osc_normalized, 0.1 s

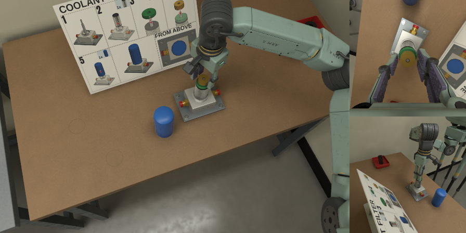R 670 271 160, 0 0 -100, 83 56 0, 42. Base. Camera 260 433 883, 38 -7 -92, -16 -99 1

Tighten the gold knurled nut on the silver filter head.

[0.000, 0.000, 0.000, 0.000, -0.001, 0.352, 0.30, 0.000, 0.000, 0.000]
